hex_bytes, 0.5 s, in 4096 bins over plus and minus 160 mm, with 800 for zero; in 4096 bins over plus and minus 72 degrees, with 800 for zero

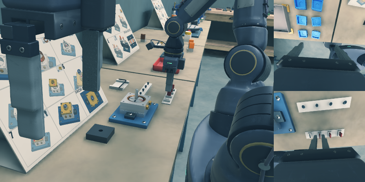R 144 356 970, 0 100 0, 27 0 96, 15. L -65 118 268, 0 100 0, 28 0 96, 110. Base. Camera 402, 2 36 93, 100 -7 0

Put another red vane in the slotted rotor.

7F380186D800800800DD2800800800800800800000800800800
